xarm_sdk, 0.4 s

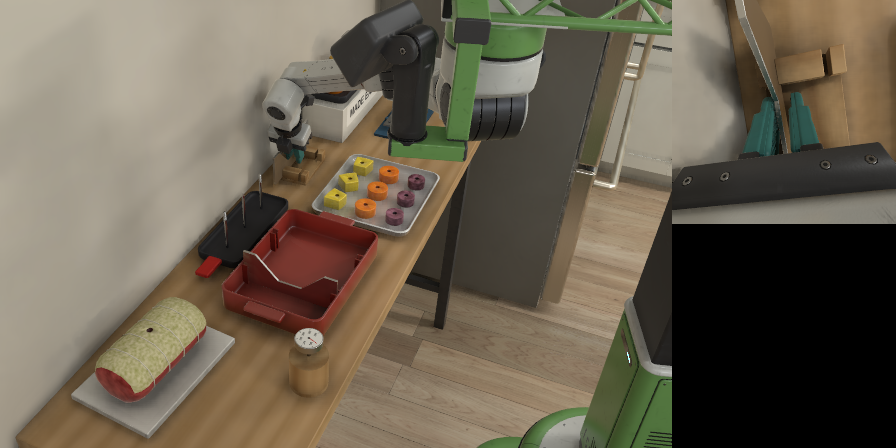R 711 -552 908, -5 -43 -90, -96 26 -7, 17. Base. Camera 452 1016 1903, 8 -79 -61, -99 -11 2
arm.set_servo_cartesian([710.9, -551.8, 907.9, -175.6, -25.3, -106.8])
arm.set_gripper_position(151)
base.move(0.0, 0.0, 0.0)

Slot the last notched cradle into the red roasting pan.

arm.set_servo_cartesian([711.0, -551.6, 907.9, -175.6, -25.3, -106.8])
arm.set_gripper_position(0)
